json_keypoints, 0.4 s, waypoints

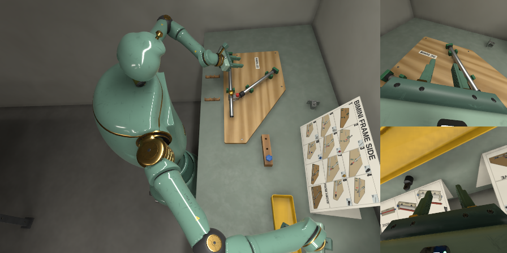R 524 -600 107, 40 -21 -89, 45 89 0, 58. L 536 320 131, 89 5 -45, -1 -99 -13, 41. Base. Camera 195 -565 1026, -1 53 -85, 97 -20 -14
{"right": {"points": [475.5, -574.8, 214.4, 506.4, -634.3, 107.5, 541.7, -564.8, 107.5]}, "left": {"points": [428.7, 314.7, 185.1, 535.3, 290.5, 127.2, 536.0, 350.5, 134.9]}, "base": [0.0, 0.0, 0.000]}

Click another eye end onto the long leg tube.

{"right": {"points": [475.7, -574.2, 214.7, 506.5, -633.8, 107.8, 541.8, -564.3, 107.7]}, "left": {"points": [428.8, 315.0, 185.0, 535.4, 290.8, 127.0, 536.1, 350.8, 134.7]}, "base": [-19.5, -72.8, 0.001]}
